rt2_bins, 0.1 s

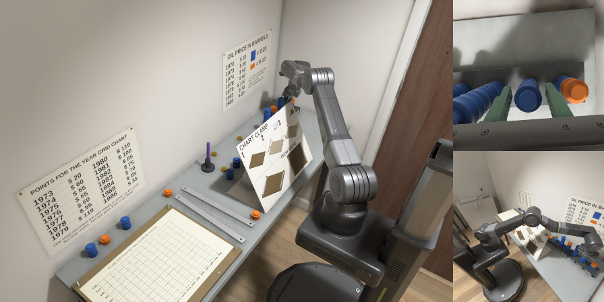R 602 -575 77, 26 0 -97, 1 -100 0, 50. Base. Camera -81 882 1011, 46 -63 -62, -80 -60 1

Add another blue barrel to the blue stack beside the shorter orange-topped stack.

0 128 128 133 128 128 128 140 128 128 128
